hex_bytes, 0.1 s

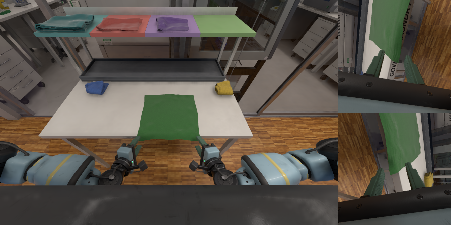R 137 529 238, -20 44 87, 0 -89 45, 45. L -143 528 239, 20 44 87, 0 89 -45, 43. Base. Head 0 52. Camera 1347, 0 78 62, 100 0 0

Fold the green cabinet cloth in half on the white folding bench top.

7F77B081A7AF7FC7F196A7F984C81886B7FF8109CD800800800800800
